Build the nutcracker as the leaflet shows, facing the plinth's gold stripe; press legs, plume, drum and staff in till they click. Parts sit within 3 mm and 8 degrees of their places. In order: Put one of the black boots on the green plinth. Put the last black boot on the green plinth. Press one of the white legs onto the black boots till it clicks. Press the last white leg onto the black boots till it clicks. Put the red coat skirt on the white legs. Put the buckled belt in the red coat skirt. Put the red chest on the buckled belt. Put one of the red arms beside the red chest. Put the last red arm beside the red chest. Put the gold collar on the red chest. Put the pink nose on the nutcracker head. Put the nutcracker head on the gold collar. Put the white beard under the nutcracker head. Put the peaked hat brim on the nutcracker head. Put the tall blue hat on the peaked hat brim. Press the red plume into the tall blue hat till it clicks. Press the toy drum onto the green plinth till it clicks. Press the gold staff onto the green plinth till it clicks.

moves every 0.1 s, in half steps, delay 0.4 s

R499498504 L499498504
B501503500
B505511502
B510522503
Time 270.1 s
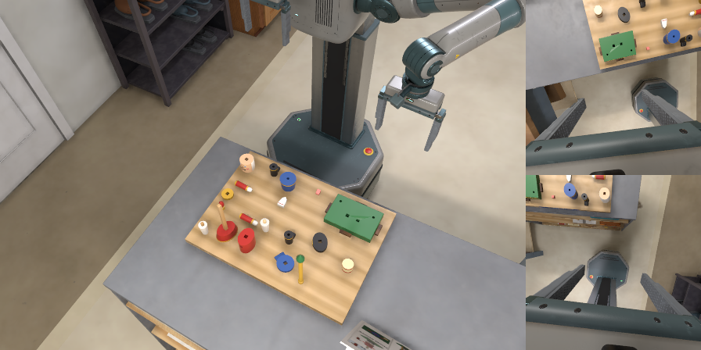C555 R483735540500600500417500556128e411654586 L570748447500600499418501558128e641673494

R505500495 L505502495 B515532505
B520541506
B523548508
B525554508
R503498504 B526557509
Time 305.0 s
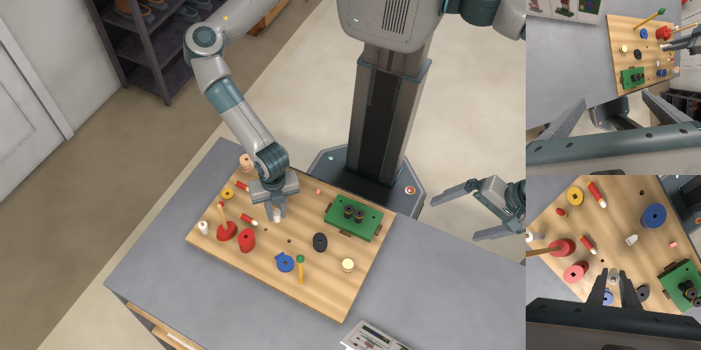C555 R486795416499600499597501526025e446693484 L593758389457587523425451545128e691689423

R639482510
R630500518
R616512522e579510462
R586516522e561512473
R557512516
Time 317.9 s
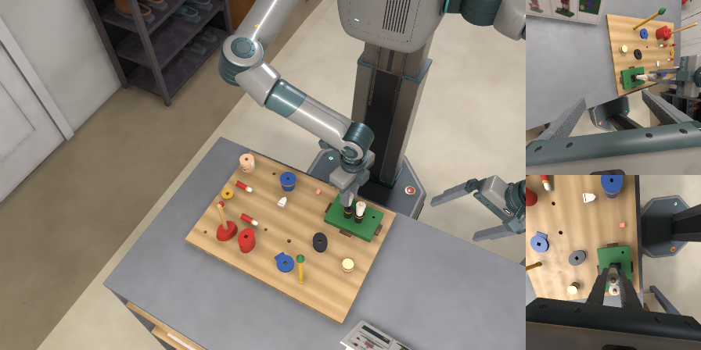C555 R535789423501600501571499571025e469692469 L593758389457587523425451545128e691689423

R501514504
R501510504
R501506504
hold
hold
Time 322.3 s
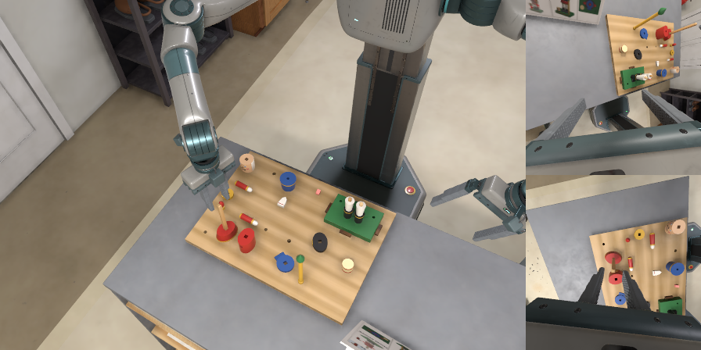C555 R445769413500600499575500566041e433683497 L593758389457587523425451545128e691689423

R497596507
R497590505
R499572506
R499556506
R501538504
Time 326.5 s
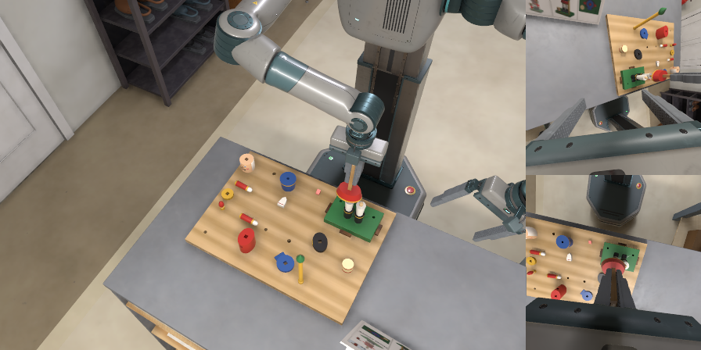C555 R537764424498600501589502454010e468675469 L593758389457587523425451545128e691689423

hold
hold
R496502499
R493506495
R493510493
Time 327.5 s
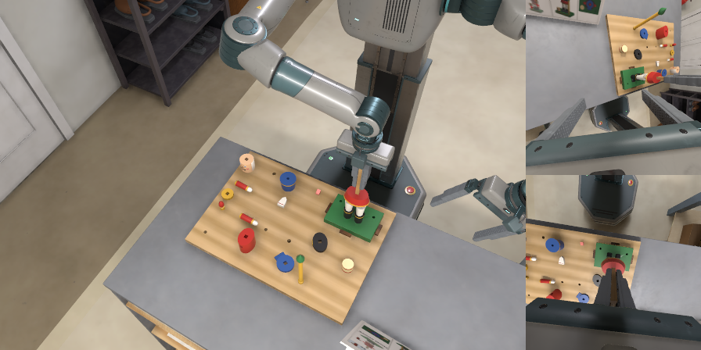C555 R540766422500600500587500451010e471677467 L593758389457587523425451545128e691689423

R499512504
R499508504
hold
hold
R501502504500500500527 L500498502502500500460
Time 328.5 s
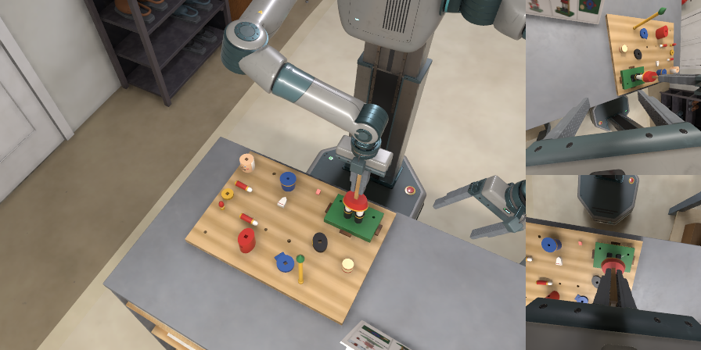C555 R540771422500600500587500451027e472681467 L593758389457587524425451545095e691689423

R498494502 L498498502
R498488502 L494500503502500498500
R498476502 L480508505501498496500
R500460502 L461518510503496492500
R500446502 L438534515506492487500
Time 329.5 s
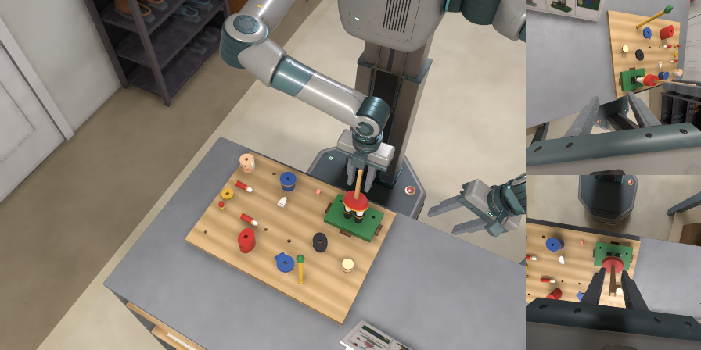C555 R540764421500600500587500451037e472677467 L585763390462589525421454541066e685690418

R497430508497480496500 L390562524507482477500e362526451
R491434509495460493500 L386560523505482477500
R484442514491438491500 L384558523505480477500
R476448518486420490500 L384558523504480475500
R473460522482408488500e433506540 L388560522504482475500
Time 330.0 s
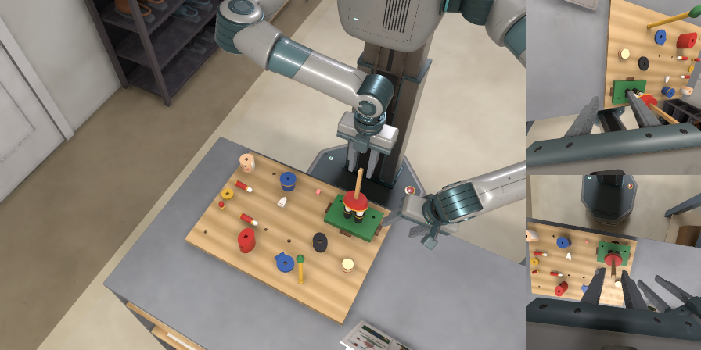C555 R540748421500600500588500453037e471667468 L561778395475593527409468526066e660697405

R469476525480404489500e426520545 L388562520503482477500
R462498530477402491500e422534550 L394558519503482477500
R456514533475402494500 L402552520501482480500
R451526537471404494500 L420544520499486482500
R451528537469404496500 L443532514498490488500
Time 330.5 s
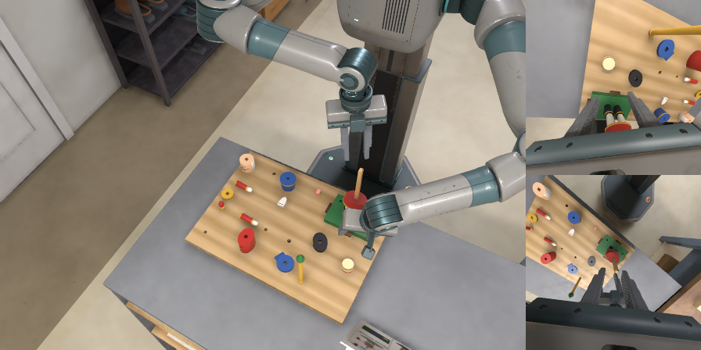C555 R535736424510599492599491508037e460663475 L534792399490595530402486511066e626704398

R451528537465404497500 L467518509499494494500
R451528537464406499500 L486506504
R451528539462408501500e429554585
R451528539458408504500e434546590
R451528537456408504500 Le492496501
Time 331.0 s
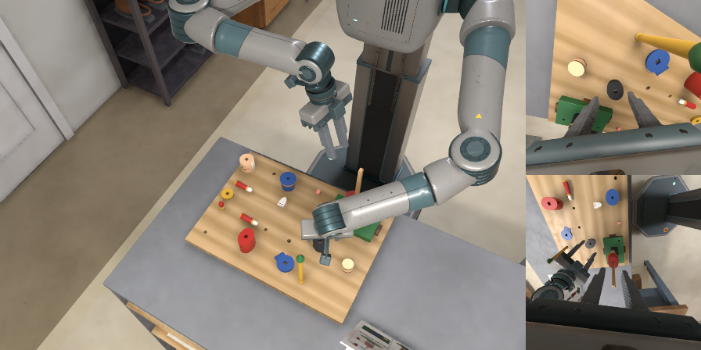C555 R525740430524596484564497577037e441673489 L515803402500595531400500499066e596711402

R451532535452410505500
R450534533451414507500
R451538537449416509500
R453542539449420509500
R453550541451426509500
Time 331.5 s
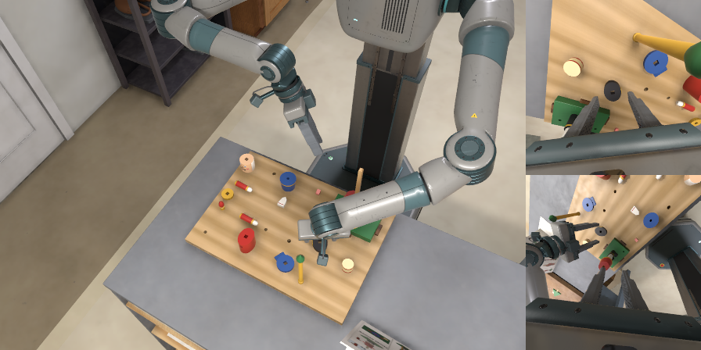C555 R514747439538589476496528596037e425685509 L514804402500595531400500499066e593712403

R459550538457438508500
R468540529467454509500
R483524519479472505500
hold
R500504502
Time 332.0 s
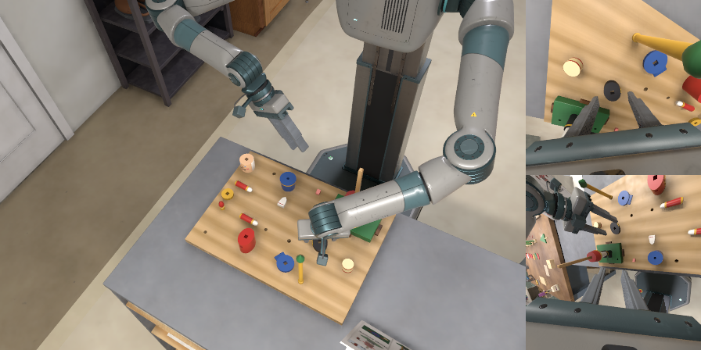C555 R503757447550581470442558558037e415697532 L514804402500595531400500499066e593711403

hold
R502498502500500502500
hold
hold
hold
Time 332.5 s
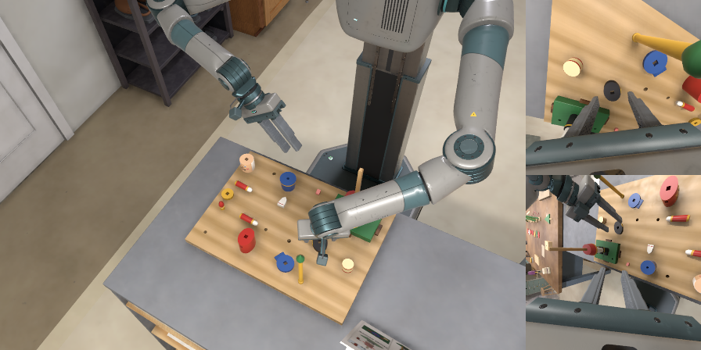C555 R499761450553578468432562539037e414702542 L514804402500595531400500499066e593711403

hold
R506500499 L504498499
L506498499
hold
R504498501
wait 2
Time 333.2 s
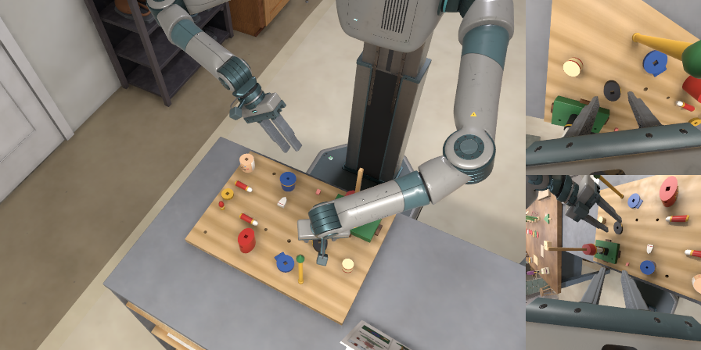C555 R499761450553579468432562539037e414702541 L514804402500595531400500499066e593711403

L503510504
L503522508498500498500
L502534512
L502538512
L501532510
L501522508
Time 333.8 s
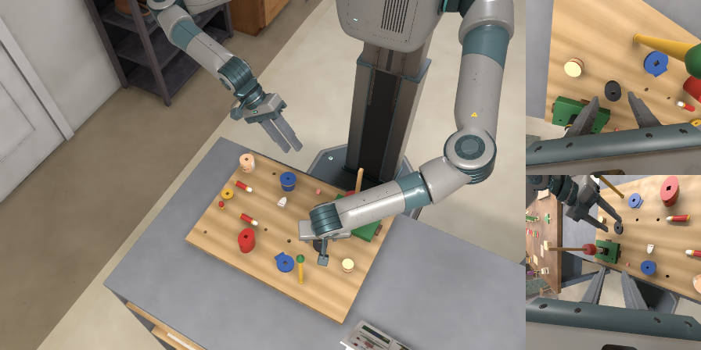C555 R500761450553579468432562539037e414702541 L515804402500595531400500499066e594712403

hold
hold
hold
L502498502500500500460
L502498502500500500460
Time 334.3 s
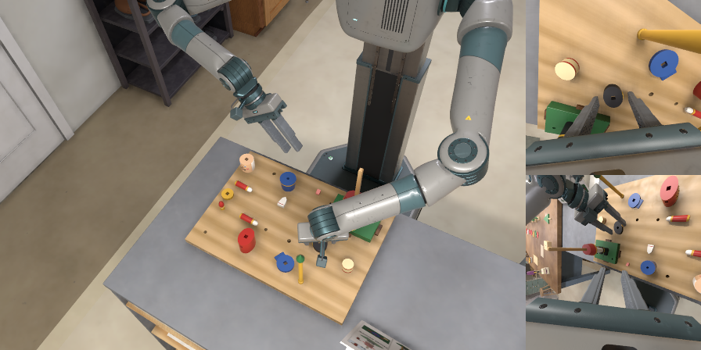C555 R500761450553579468432562539037e414702541 L514812404501595530400501499066e592716405

L502498502500500500460
L502498502500500500490
L502498502500500500490
L502498502500500500490
hold
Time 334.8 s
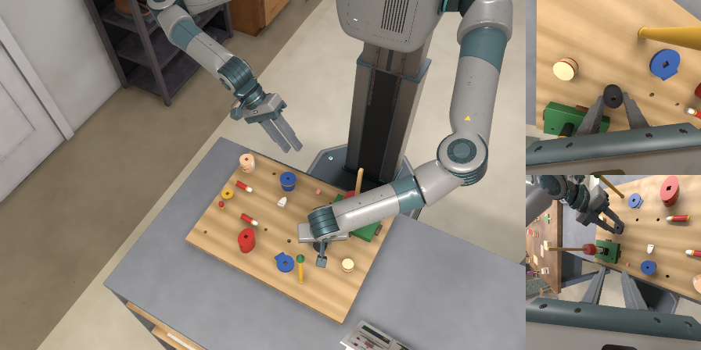C555 R500761450553579468432562539037e414702541 L514813405501595530400502499042e592716405

L504492501
L504484501
L504466501498506502500
L503448506497516505500
L502424512493534505500e502448486
L501404518489552508500
L502390526487572508500
L503384532487586508500
L503380536487592506500e479420493
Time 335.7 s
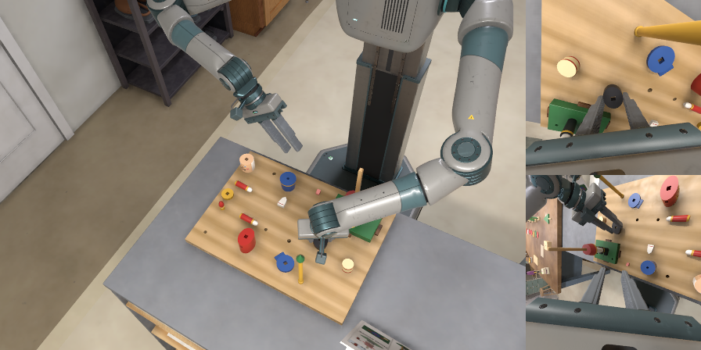C555 R500761450553579468432562539037e414702541 L515808405501596529400500503042e593713404

L505380536488594502500e477420497
L508382539490596499500e472420502
L511384545491596495500e470422504
L516386552493596493500e469420509
Re499500494 L524392553494594489500e471426510
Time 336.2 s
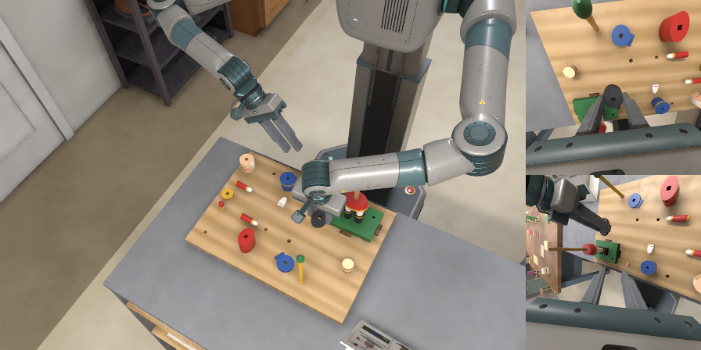C555 R500761450553579468432562539037e414702541 L514783411507598516417497556042e593697400

L535398545498594486500e479430511
L546408536500592484500
L561426519501588482500
L570442506501578482500
L562460497502558484500
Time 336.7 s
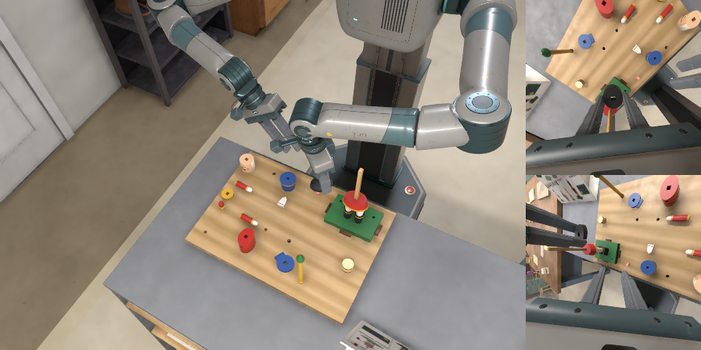C555 R500761450553579468432562539037e414702541 L517757421516599499479504598042e588678401

L548474495500538488500
L526488498501520492500
L512494500
L504498501
hold
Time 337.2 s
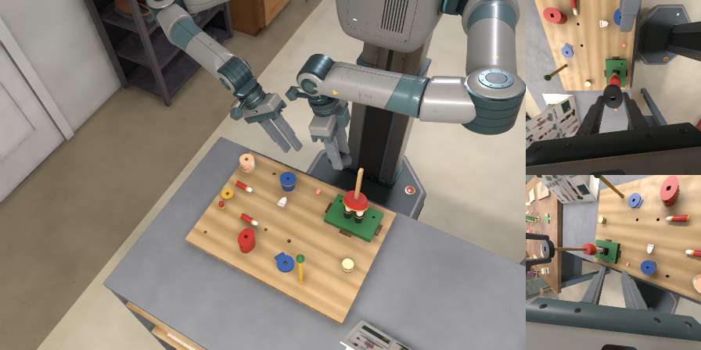C555 R500761450553579468432562539037e414701541 L530741426523596486544503590042e591666401

hold
L510500499
L516502496
L527506490
L534508485
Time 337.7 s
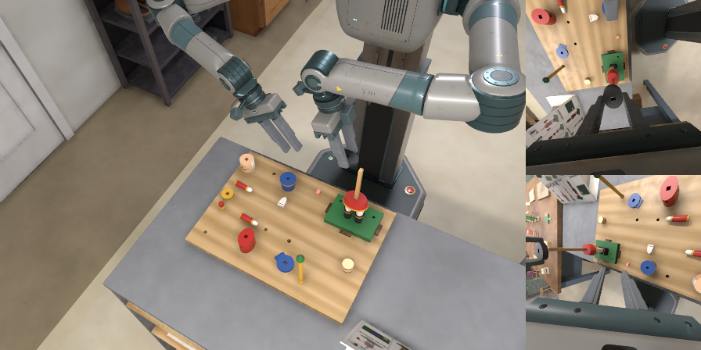C555 R500761450553579468432562539037e414701541 L533740425526595484552501586042e592665401

L538510482498498502500
L538512482e539506490
L528516486e525504494
L519516493e514508496
L510518499
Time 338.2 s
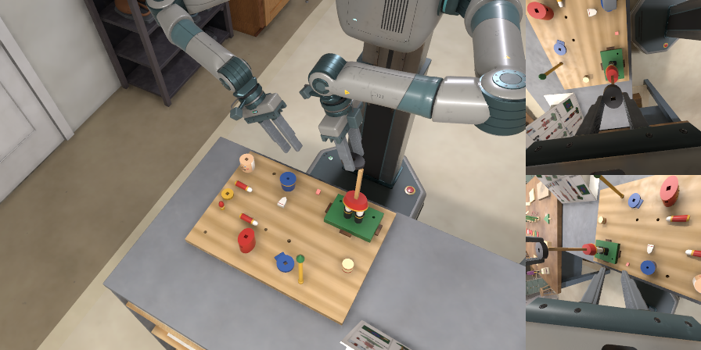C555 R500761450553579468432562539037e414701541 L537741423525595484551501586042e596666400

L506516501
L502514502
L502508502
L502504502
hold
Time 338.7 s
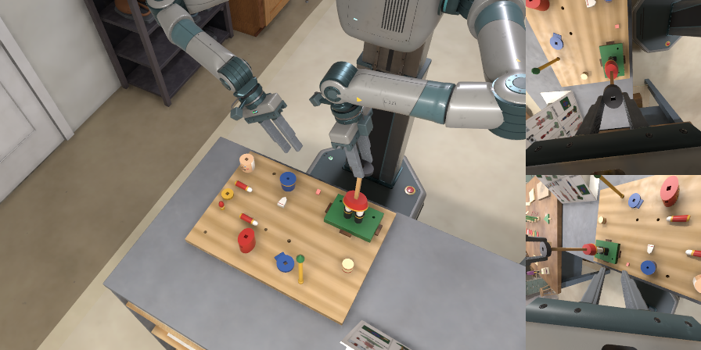C555 R500761450553579468432562539037e414701541 L542745421525595483551502586042e602667399

hold
hold
L502508502
L502518502
L502538502
L502552500
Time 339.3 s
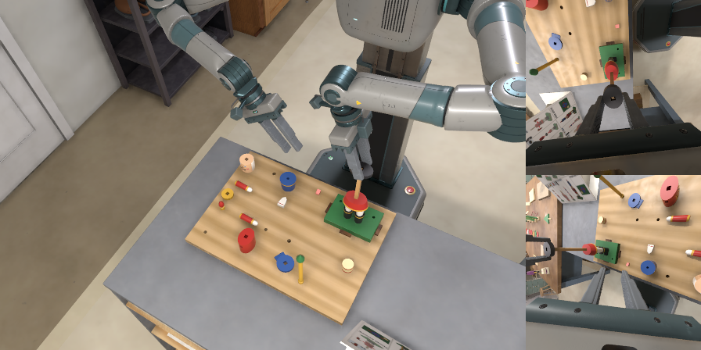C555 R500761450553579468432562539037e414701541 L542747421525595483551502586042e602669398

L502566500
L502570500
L504574501
L504574501
L502572502e492540501
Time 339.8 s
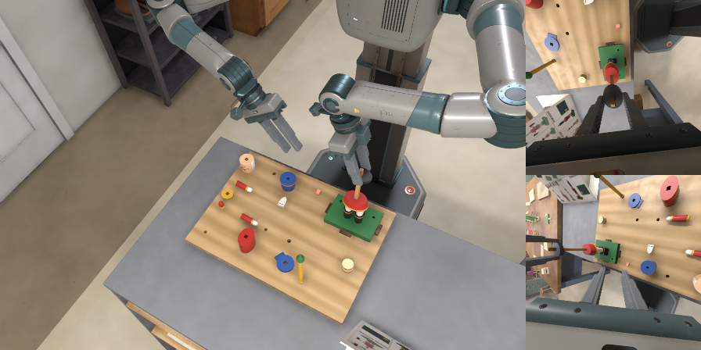C555 R500761450553579468432562539037e414701541 L542755421525595483551502586042e601673398

L502566502e486538504
L502552502
L502538502
L502522500
L502512502500500500500
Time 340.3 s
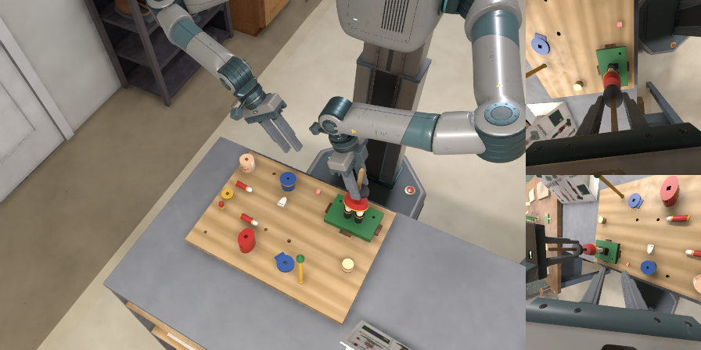C555 R500761450553579468432562539037e414701541 L542772420525595483551502586042e599684398

hold
hold
hold
R489498510 L504500499500500500517
R473496524503500504500
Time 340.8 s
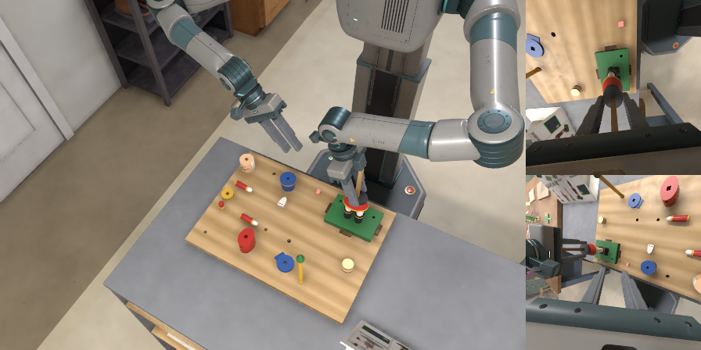C555 R500761450553579468432562539037e414701541 L542779420525595483551502586042e598689398

R442492549505500507500 L500494502
R416486573506498511500 L497486507
R400484587508498513500 L489470510498496500500
R402484587508500513500e490464596 L480458513498488502500
R423488568508500511500 L458450516495470507500
R448492544505500509500 L436452517492452511500
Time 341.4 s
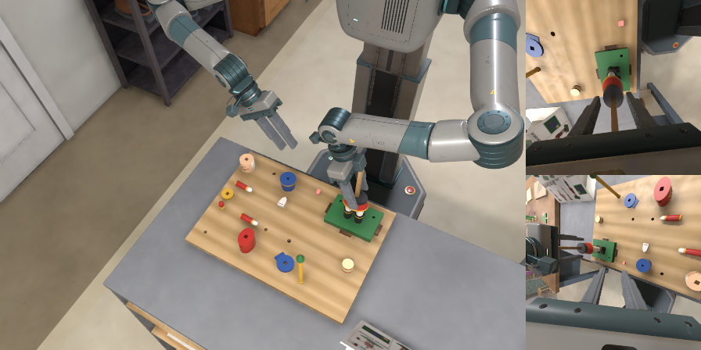C555 R495761454551580469431560540037e412700546 L542779420525595483551502586059e598689398

R475496520 L416462518488430516500
R491498507 L406476518486416518500
L400492510485408520500e431510524
L398504505485406520500e431510526
Re501500492 L399510502485404520500
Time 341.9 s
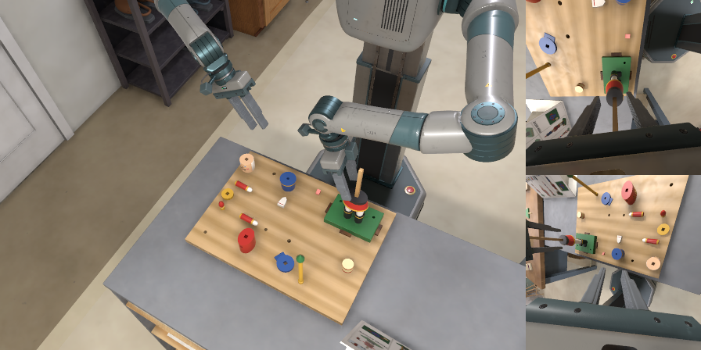C555 R475758471544586473426552543037e410693566 L534770423524596484536506593059e593685399

L402510506484404518500
L404508506486404518500
L404512504488404518500
L401512500488402518500
L401514498490402516500
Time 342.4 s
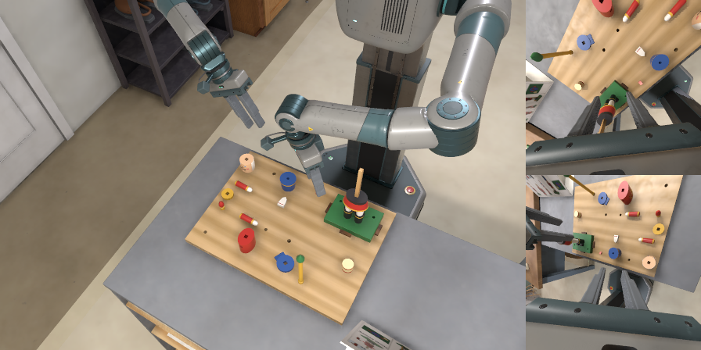C555 R473758472543586474425550543037e410693567 L510769425520597489464517592059e577687405

L403518500490402516500
L407524499492404515500
L419542500492404515500
L431566500494402515500e449550550
L447592498494402513500e462558548
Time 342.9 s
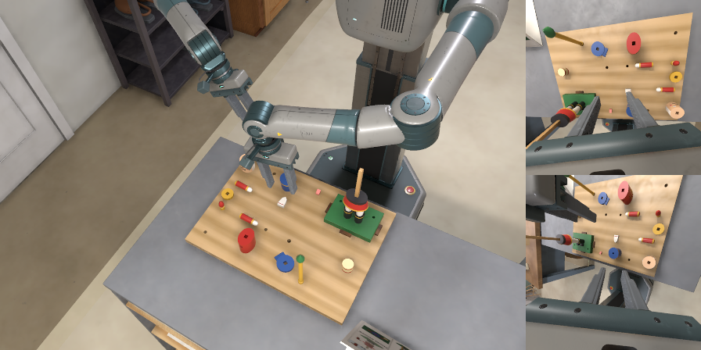C555 R473758471543586474425550543037e410692567 L487771425515599494409516538059e561692414

L459606496496404513500e468568547
L465608497498408512500e473572548
L469600496498418512500e473564548
L478576499499438508500e476550546
L486550500499458506500
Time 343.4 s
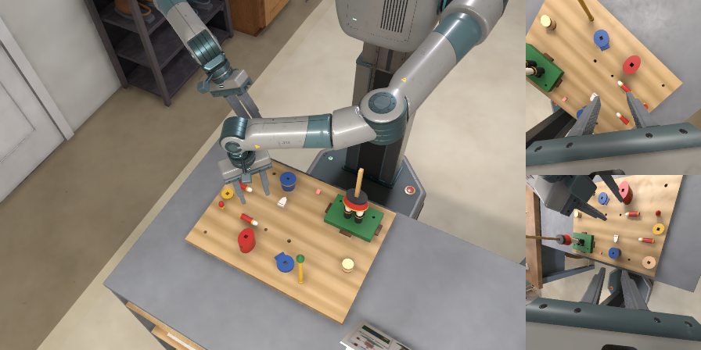C555 R473758472543586474425550543037e410692567 L468783425509600498408507461059e548701425

L496524499499478504500
hold
hold
hold
hold
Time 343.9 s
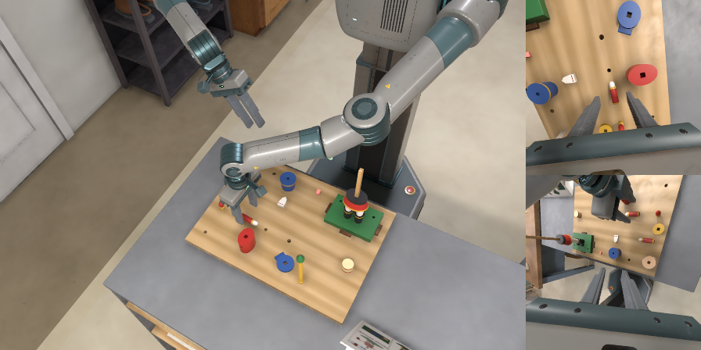C555 R473758472543586474425550543037e410692567 L462803424503600501445502417059e543714435

L502498502500500500480
hold
hold
hold
L504500501
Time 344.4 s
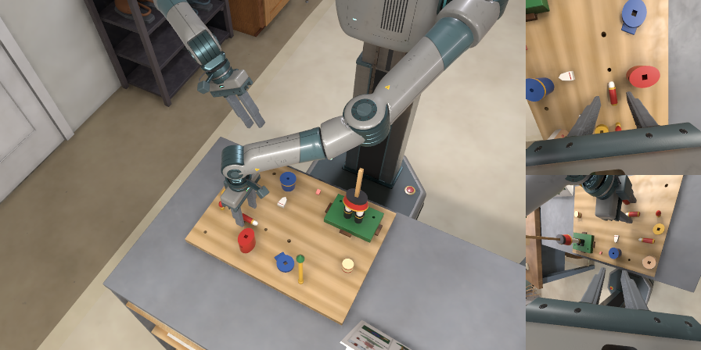C555 R473758471543586474425550543037e410692567 L461805424501600501448501415059e543715435

L506508501
L506518501498502502500
L507532503
L504538501
L502534502
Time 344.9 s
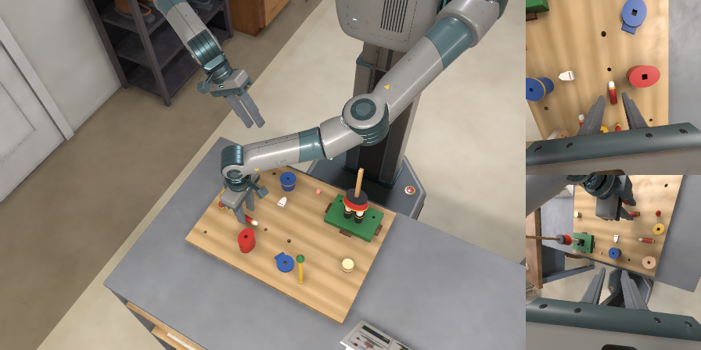C555 R473758472543586474425550543037e410692567 L461805424502600501448502414039e543715435

L502522502
L504510501
hold
hold
hold
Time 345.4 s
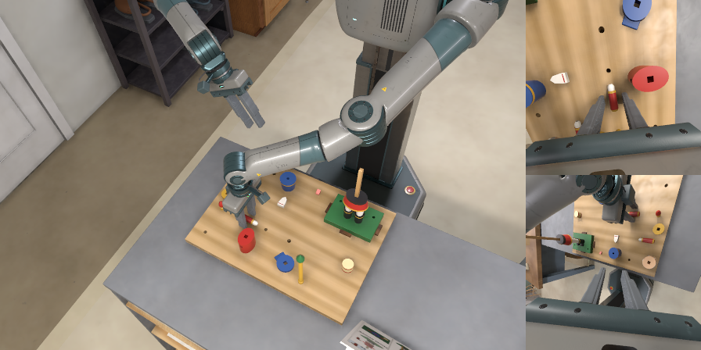C555 R473758472543586474425550543037e410692567 L461813424501600500447501415039e542719438

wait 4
R502498502500500500527 L506498501500500500461
hold
hold
R504498499 L504498501
hold
hold
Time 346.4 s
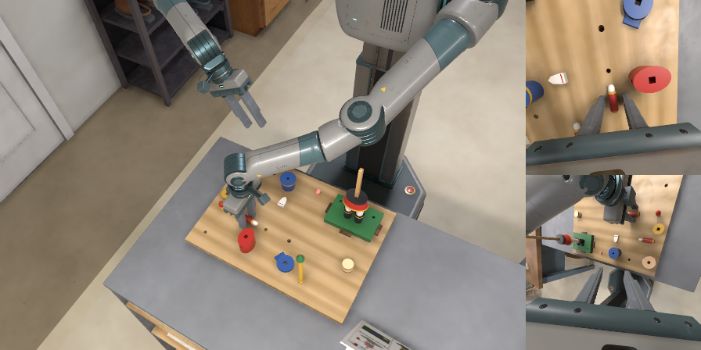C555 R473758472543586474425551543062e410692567 L461814424501600500448501415039e542720439

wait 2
L504496501
L504492499
L504478499
L504460501
R504498499 L510440501501500506500
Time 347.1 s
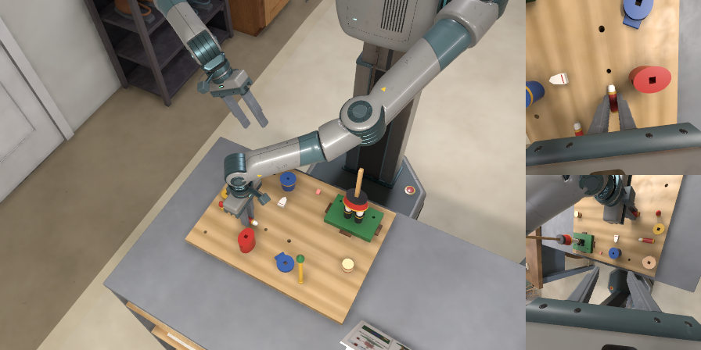C555 R473758471543586474425551543064e410692567 L462813424501600501447501415017e542720439

R504500497 L520426497506500511500e551466432
R502508484503498504500 L537420493511500521500e587464403
R499518464503496510500 L553416488518500528500e620476394
R496530442504494514500 L567414486523500535500e650486391
R492546414505490520500 L578408483526500543500
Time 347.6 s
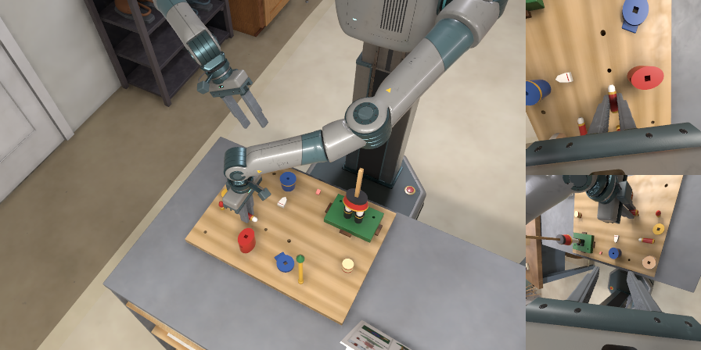C555 R473758471543586474425551543064e410692567 L462806424499600500447500415017e545717434

R488560393507488523500 L588400479529500548500
R486568379508486527500 L594396478532500552500
R484572375508486529500e545518338 L598398476532500552500
R482574373509486531500e556516342 L603412473530500550500
R480572374511486531500e570518342 L611428468529500546500
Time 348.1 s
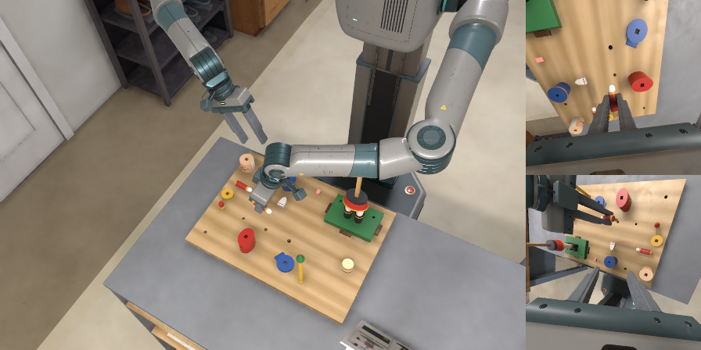C555 R472765459537591479419542540064e411694554 L475787420474596513448497415017e574711410

R479572372510486529500e584522344 L620450460527500545500
R480568374510486529500 L625466454527502545500
R479564382510486527500 L628474449526502543500
R481554396509486523500 L628478451524500543500
R485540425507490517500 L630486463524500541500
